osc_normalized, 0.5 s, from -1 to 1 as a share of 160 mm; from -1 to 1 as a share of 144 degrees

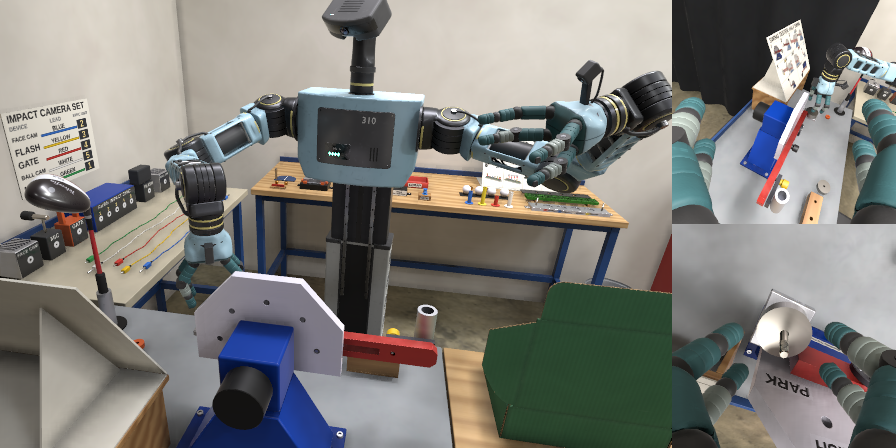R 561 -179 1055, 0 0 -100, -50 86 0, 59, tips 19 -38 131, 19 38 131, -19 37 131, -19 -38 131. L 542 304 1379, 39 -87 -30, -87 -45 20, 112, tips 18 66 131, 19 -66 131, -19 -66 131, -19 66 131. Base. Camera 1203 191 1513, -90 -19 -39, -22 97 4

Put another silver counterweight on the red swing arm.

[-0.395, 0.109, 0.142, -0.030, -0.047, 0.039, -0.34, 0.000, -0.051, 0.006, 0.000, 0.049, 0.006, 0.000, 0.051, -0.001, 0.000, -0.051, -0.001, 0.000, 0.000, 0.000, 0.000, 0.000, 0.000, -1.00, 0.000, 0.000, 0.000, 0.000, 0.000, 0.000, 0.000, 0.000, 0.000, 0.000, 0.000, 0.000, 0.000, 0.000, 0.000]
